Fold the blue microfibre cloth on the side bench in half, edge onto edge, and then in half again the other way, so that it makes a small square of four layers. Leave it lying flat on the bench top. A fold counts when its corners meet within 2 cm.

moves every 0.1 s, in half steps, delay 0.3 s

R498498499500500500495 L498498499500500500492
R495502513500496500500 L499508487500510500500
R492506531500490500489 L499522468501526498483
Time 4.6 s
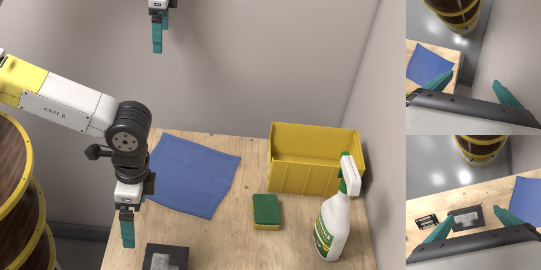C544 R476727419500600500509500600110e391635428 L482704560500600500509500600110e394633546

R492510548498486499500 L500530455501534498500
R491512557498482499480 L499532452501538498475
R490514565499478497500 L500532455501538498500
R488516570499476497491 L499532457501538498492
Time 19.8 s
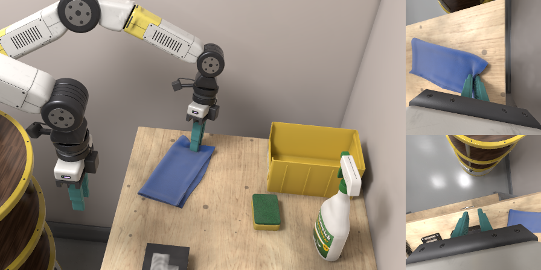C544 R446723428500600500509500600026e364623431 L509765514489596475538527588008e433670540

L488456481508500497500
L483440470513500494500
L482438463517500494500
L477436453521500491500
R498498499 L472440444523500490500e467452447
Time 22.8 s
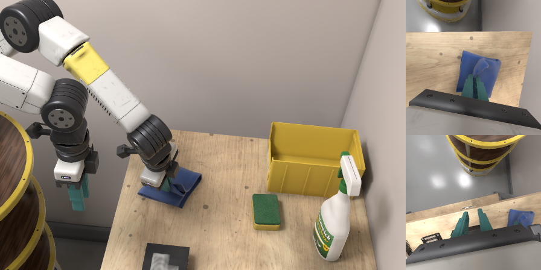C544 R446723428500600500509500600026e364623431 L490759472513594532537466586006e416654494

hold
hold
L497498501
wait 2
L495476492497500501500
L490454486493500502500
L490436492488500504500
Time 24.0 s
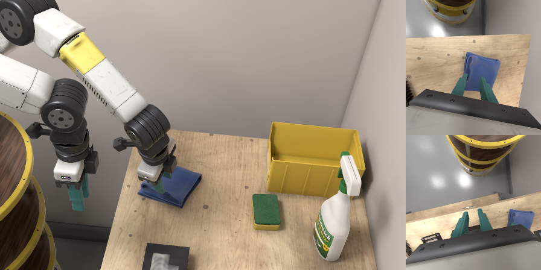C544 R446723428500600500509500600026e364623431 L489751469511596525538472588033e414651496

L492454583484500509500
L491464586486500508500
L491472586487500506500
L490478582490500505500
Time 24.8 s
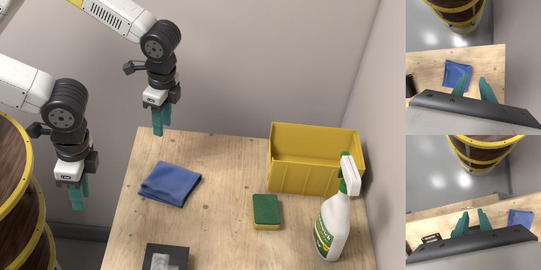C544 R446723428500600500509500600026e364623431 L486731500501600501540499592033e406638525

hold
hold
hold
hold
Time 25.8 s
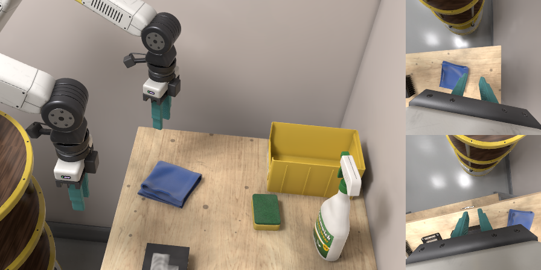C544 R446723428500600500509500600026e364623431 L486731503500600500540500592033e404637528

done
